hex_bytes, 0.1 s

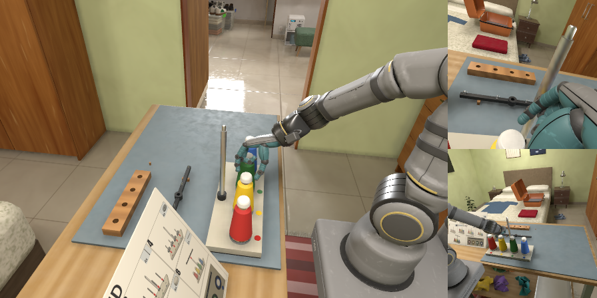R 72 485 567, -26 88 -40, -84 0 55, 26, tips 12 12 105, 13 66 105, 5 36 62. Base. Camera 662, 2 59 81, 100 -3 0

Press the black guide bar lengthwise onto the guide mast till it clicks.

800800800800800800AC7800800800800800800800800800800800800
